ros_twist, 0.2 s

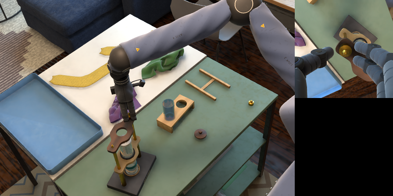R 767 190 346, 0 0 -100, -90 43 0, 38, tips 0 -31 177, 15 29 178, -15 30 178. Camera -234 614 1576, 60 -31 -73, -56 -82 -11

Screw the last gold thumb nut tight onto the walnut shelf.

twist: {linear: {x: 0.000, y: -0.002, z: 0.121}, angular: {x: 0.00, y: 0.00, z: 0.00}}
gripper: {position: 0.038}
thumb: {thumb_x: 0.000, thumb_y: 0.000, thumb_z: 0.000}
index: {index_x: 0.000, index_y: 0.000, index_z: 0.000}
middle: {middle_x: 0.000, middle_y: 0.000, middle_z: 0.000}
